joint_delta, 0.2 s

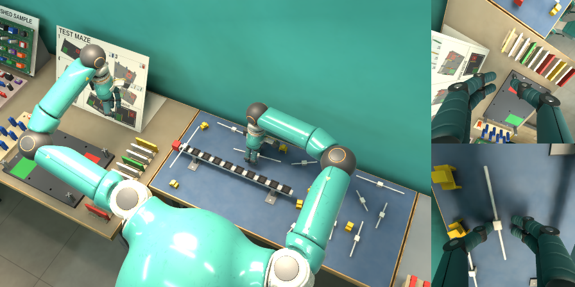R joints 129 35 -89 85 102 -80 -104, 514 38 19, 0 0 -100, -100 0 0, 29, tips 0 -25 146, 12 21 147, -12 21 146. L joints 140 120 -81 105 -70 115 -135, 362 487 218, 0 0 -100, -90 -44 0, 24, tips 0 21 145, 12 -20 147, -12 -20 147. Torso joints 336. Base. Camera -244 -263 1262, 49 30 -82, 45 -89 -5

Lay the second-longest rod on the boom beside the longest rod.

R499499499500499501500491t500505500i500495500m500495500 L500500500500500500500499t500500500i500500500m500500500 B500500500
